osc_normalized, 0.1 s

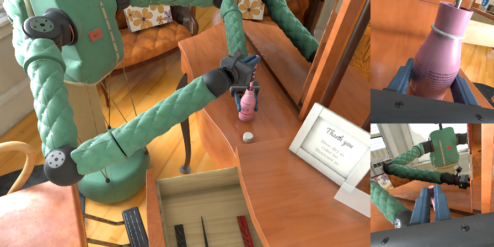R 845 -40 281, 37 93 -1, 93 -37 0, 9. L 855 -38 58, 44 -88 -21, -89 -45 0, 55. Camera 989 -932 841, -29 64 -71, 91 42 1

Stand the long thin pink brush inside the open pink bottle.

[0.002, 0.002, -0.085, 0.000, 0.000, 0.000, 1.00, 0.000, 0.000, 0.000, 0.000, 0.000, 0.000, 0.19]
